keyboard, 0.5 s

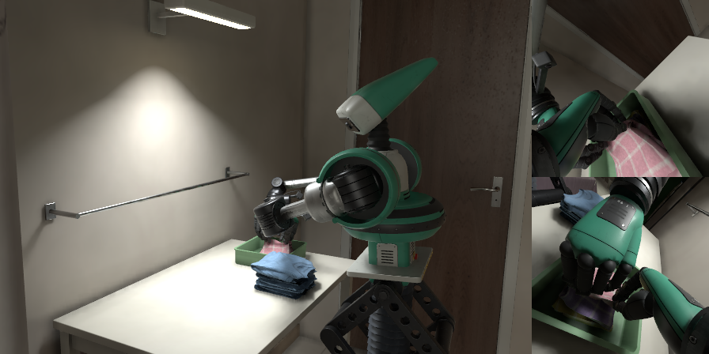R 18 521 1791, -2 100 -3, -47 -3 -88, 0, tips 15 40 124, 22 51 126, 7 50 126, -12 47 122, -28 49 109. L 91 519 1756, -15 97 21, -47 12 -87, 0, tips 13 -43 124, 18 -57 125, 2 -50 125, -12 -47 122, -28 -49 110. Base. Camera 1414, 0 15 99, 100 -1 0

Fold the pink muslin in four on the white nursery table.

R> a10 r24 s17 L> a11 r24 s17 k1
